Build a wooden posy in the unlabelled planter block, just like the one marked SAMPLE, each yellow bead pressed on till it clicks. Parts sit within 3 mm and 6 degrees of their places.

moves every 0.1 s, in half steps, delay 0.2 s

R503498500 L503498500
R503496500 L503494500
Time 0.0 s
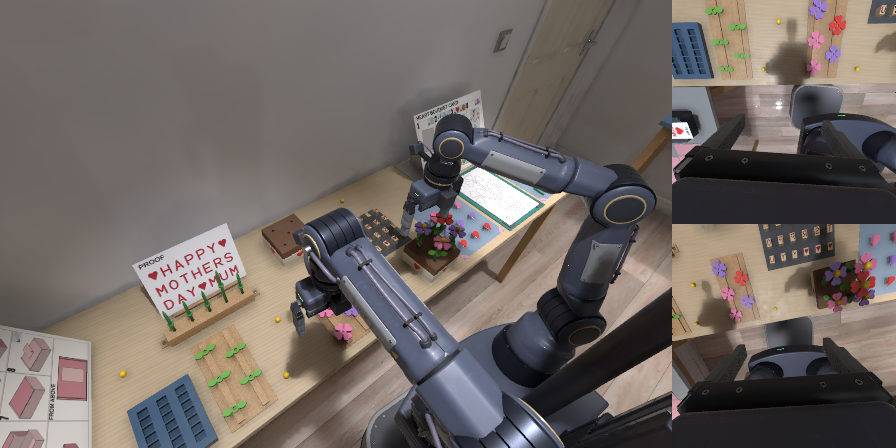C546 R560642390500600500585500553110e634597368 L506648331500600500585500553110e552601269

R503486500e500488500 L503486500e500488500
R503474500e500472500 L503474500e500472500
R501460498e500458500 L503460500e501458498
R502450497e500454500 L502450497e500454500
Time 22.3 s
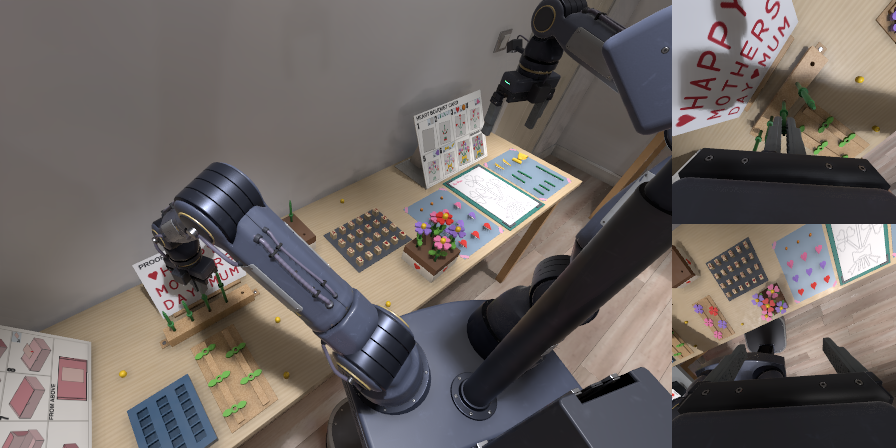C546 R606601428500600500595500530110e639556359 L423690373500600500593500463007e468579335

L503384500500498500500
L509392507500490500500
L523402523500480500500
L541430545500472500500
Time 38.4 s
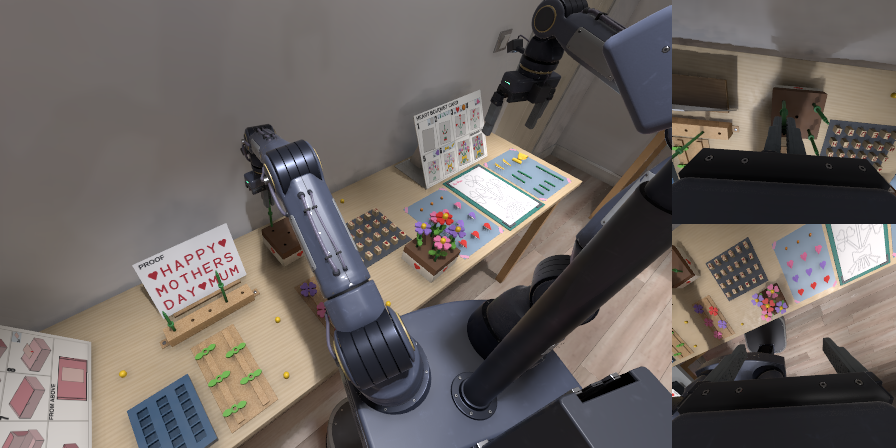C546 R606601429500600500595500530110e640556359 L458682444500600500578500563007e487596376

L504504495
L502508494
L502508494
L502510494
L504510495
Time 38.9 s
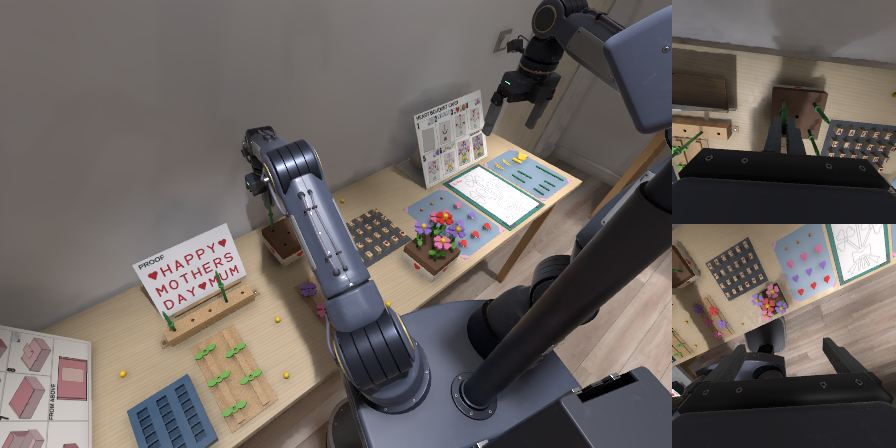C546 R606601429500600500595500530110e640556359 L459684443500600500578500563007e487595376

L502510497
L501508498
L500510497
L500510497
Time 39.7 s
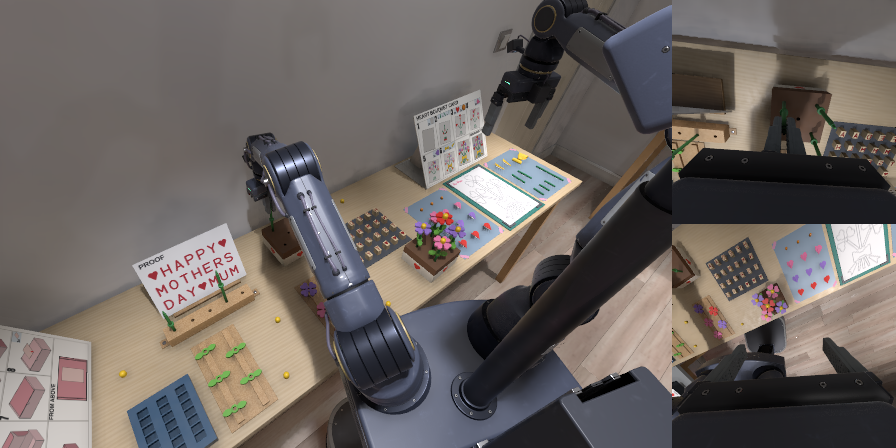C546 R606601429500600500595500530110e640556359 L459688443500600500578500563007e487597377

L501510498
L500510497
L500508497
L501508498
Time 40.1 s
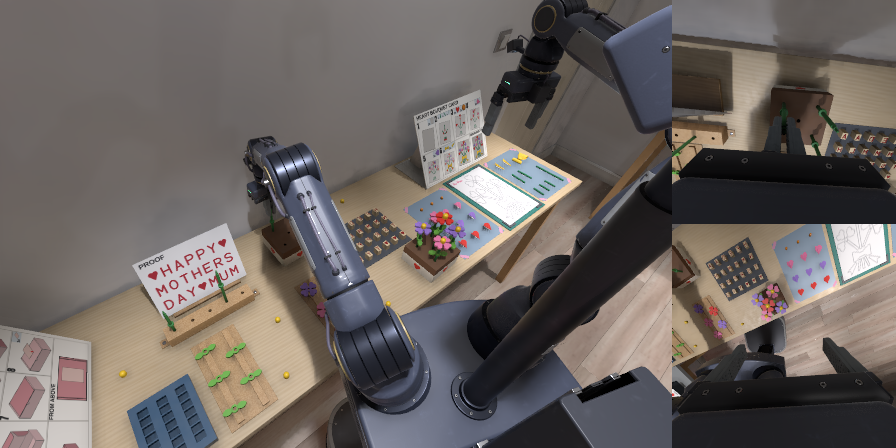C546 R606601429500600500595500530110e640556359 L459691443500600500578500563007e487598377

L501510498
L501510498
L501508498
hold
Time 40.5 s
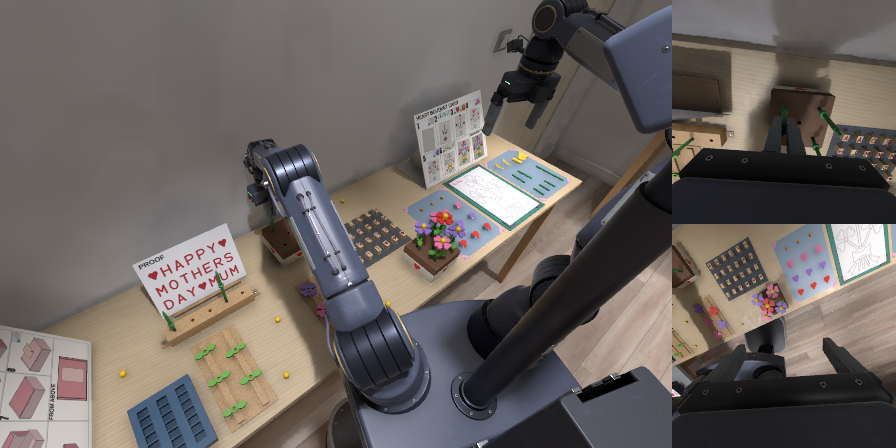C546 R606601429500600500595500530110e640556359 L459693443500600500578500563007e486599378

hold
hold
L501498498500500500517
hold
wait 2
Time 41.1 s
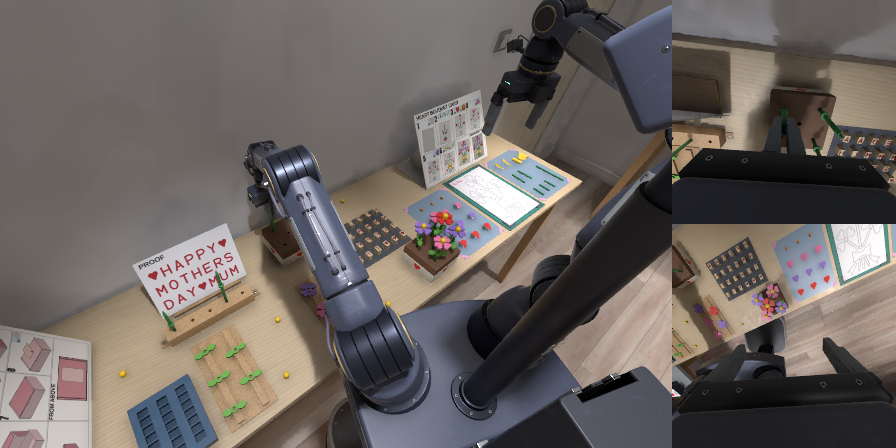C546 R606601429500600500595500530110e640556359 L459694443500600500578500563007e486600378

hold
hold
L500484497
L500462497
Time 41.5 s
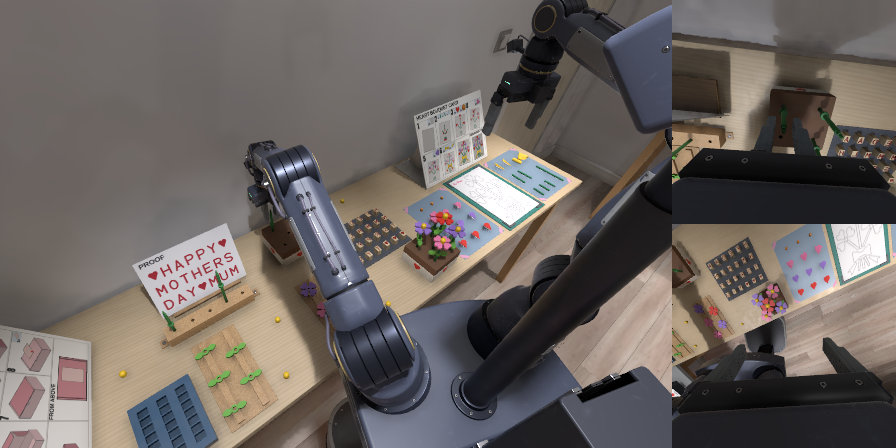C546 R606601429500600500595500530110e640556359 L459694443500600500578500563024e486600378

L494434488
L485418471
L466426446
L450454421
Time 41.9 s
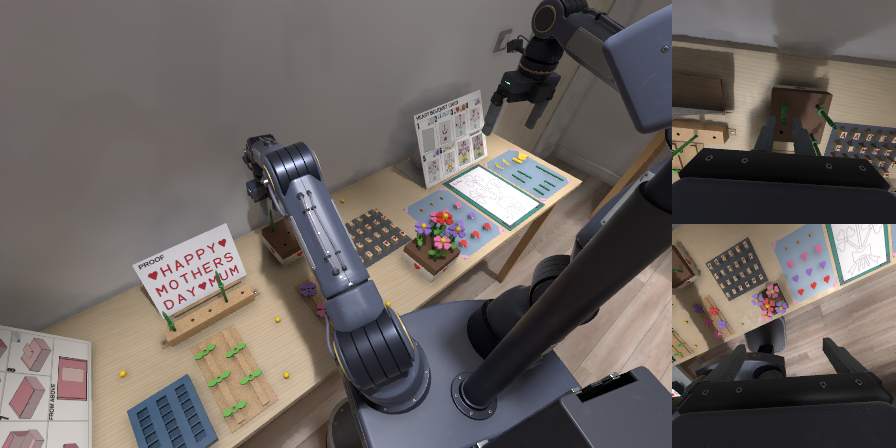C546 R606601429500600500595500530110e640556359 L459689443500600500578500563024e487596376

L440482405
L435498398
L435508398
L436510400
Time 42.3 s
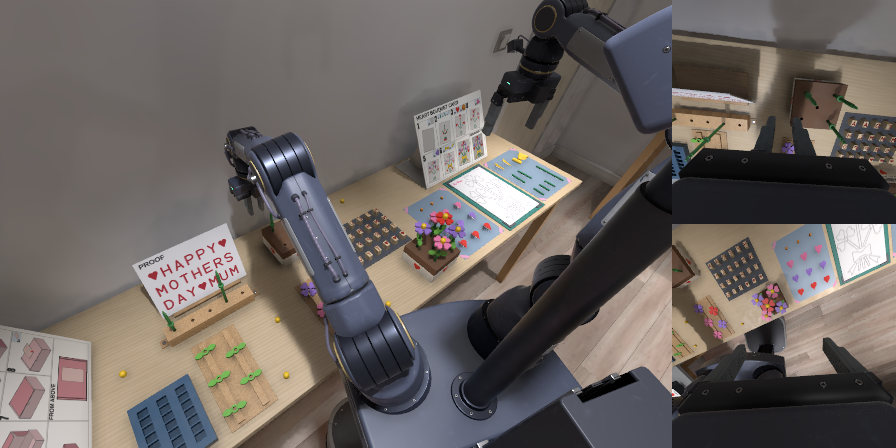C546 R606601428500600500595500531110e640556359 L450677428500600500578500563024e483585365

L436510397
L439510399
L439512399
L437512398
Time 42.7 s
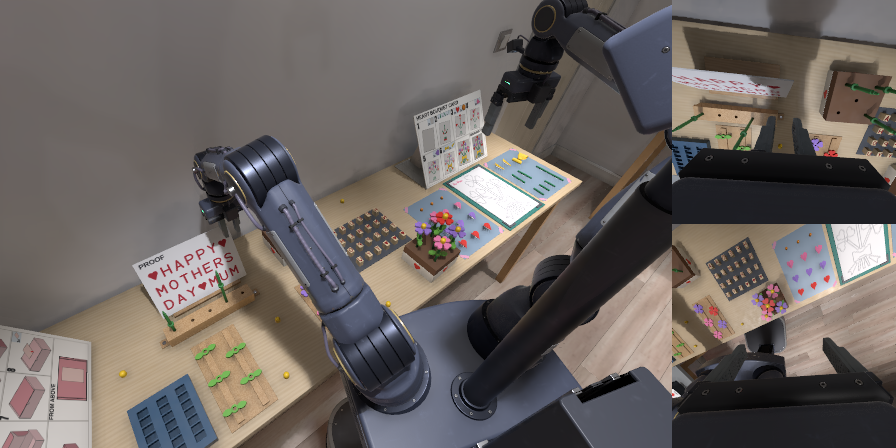C546 R606601428500600500595500530110e640556359 L436679408500600500578500563024e477580353

L436510400
L438510401
L436512400
L439514402
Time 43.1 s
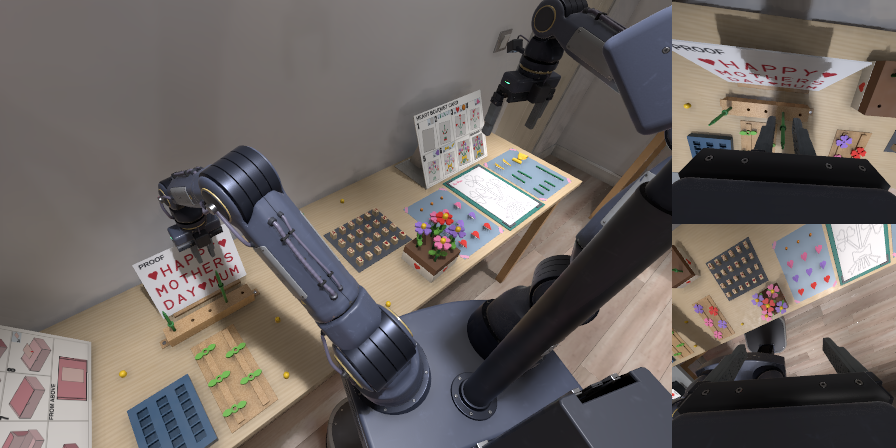C546 R606601428500600500595500530110e639556359 L423681388500600500578500563024e471579344

L439514402
L443518407
L457522428
L475528458
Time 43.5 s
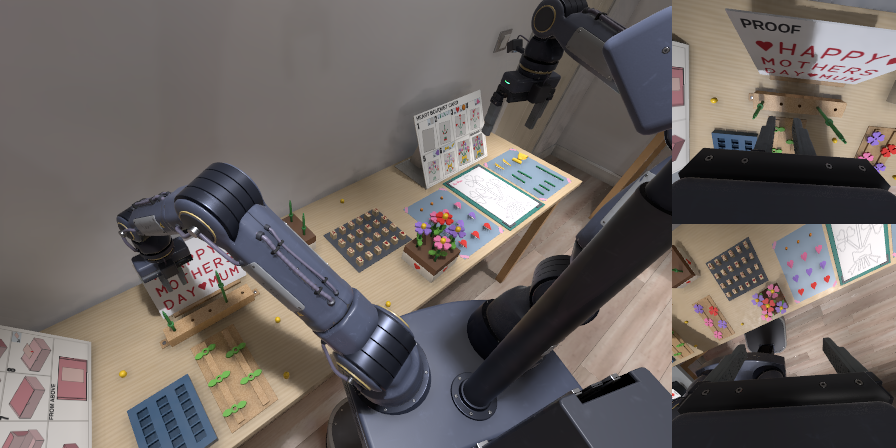C546 R606601428500600500595500530110e639556359 L409684367500600500578500563024e466581335

L491524483
L499514494
L502504497
hold
